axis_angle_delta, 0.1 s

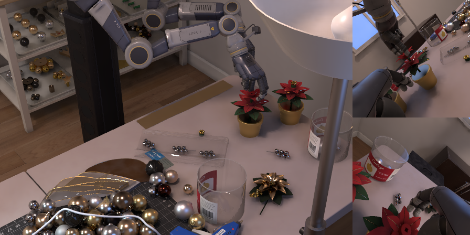R 586 58 170, 4 -1 -100, 96 -26 4, 57, tips 15 7 124, 23 79 125, 6 78 125, -10 42 56, -22 42 50. L 436 204 124, 28 -25 -93, -69 61 -38, 88, tips 15 5 124, 24 -98 126, 6 -98 126, -10 -40 66, -22 -39 59. Base. Camera 1375 -1289 1234, -51 61 -60, 78 62 -3

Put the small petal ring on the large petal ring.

right position: 0.0 0.0 -0.4; gripper: 4.2; thumb: 0.1 0.9 0.0; index: 0.0 -0.3 0.0; middle: 0.0 -0.5 -0.1; ring: 0.0 0.0 0.0; little: 0.0 0.0 0.0
left position: 0.0 0.0 0.0; thumb: 0.0 0.0 0.0; index: 0.0 0.0 0.0; middle: 0.0 -0.1 0.0; ring: 0.0 0.0 0.0; little: 0.0 0.0 0.0
